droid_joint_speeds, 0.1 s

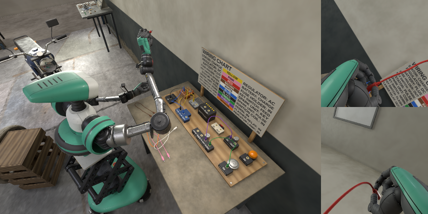R joints 109 44 -74 104 -55 -38 97, 588 -57 608, 91 18 37, -42 38 83, 0, tips 17 35 105, 19 56 108, 7 45 63, -10 43 56, -22 42 51. L joints 46 30 -57 121 -29 -53 159, 555 -38 218, 57 -82 7, -82 -57 0, 0, tips 18 -36 106, 19 -56 107, 6 -45 63, -11 -43 56, -22 -42 51. Torso joints 204. Base. Camera -48 -790 984, 46 52 -72, 69 -72 -8

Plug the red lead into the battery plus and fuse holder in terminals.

[0.02, -0.07, 0.04, -0.18, -0.42, 0.10, 0.24, 1.00, 0.000, 0.000, 0.000, 0.000, 0.000, 0.000, 0.000, 0.000, 0.000, 0.000, 0.000, 0.000, 0.000, 0.000, 0.000, 0.00, 0.00, 0.00, 0.00, 0.00, 0.00, 0.00, 1.00, 0.000, 0.000, 0.000, 0.000, 0.000, 0.000, 0.000, 0.000, 0.000, 0.000, 0.000, 0.000, 0.000, 0.000, 0.000, 0.000, 0.000, 0.000, 0.00]
